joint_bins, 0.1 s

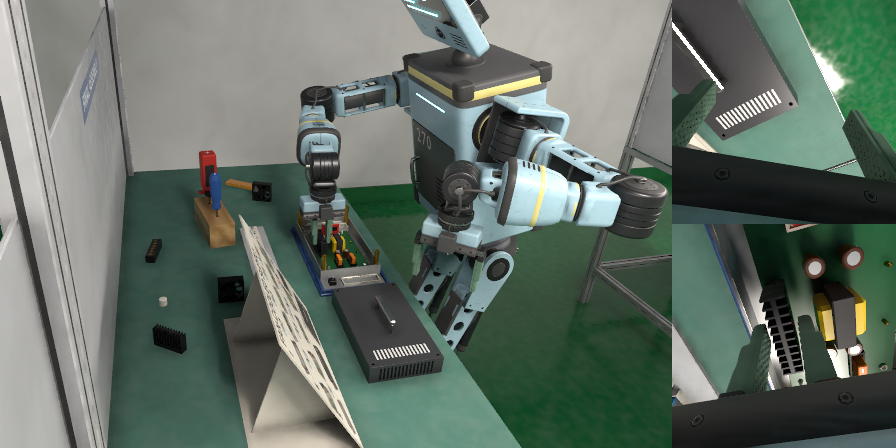R joints 93 5 -100 88 82 -79 -5, 407 43 63, -1 0 -100, -100 1 1, 25. L joints 109 102 -96 133 89 -91 79, 262 451 184, 1 1 -100, -74 68 0, 110. Torso joints 500. Base. Camera 790 1318 806, -28 -84 -46, -96 29 6

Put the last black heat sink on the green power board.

131 129 130 130 130 125 129 58 128 128 128 128 128 128 128 255 128 128 128 128
